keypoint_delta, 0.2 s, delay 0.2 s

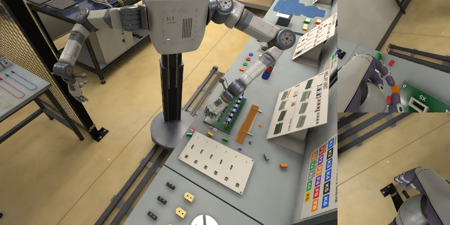R -541 809 843, 13 71 69, -12 70 -70, 96, tips 15 -12 123, 21 106 124, 4 106 125, -13 107 122, -28 104 102. L 231 848 665, -2 100 2, 92 1 39, 7, tips 17 -31 107, 18 -61 108, 7 -45 63, -10 -43 56, -22 -41 51. Base. Camera 910, -1 78 63, 100 2 0

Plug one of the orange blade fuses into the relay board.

R500500500t500500500 L500503522525495457543496452t501493496i502508496m500500500r500500500l500500500 B500500500
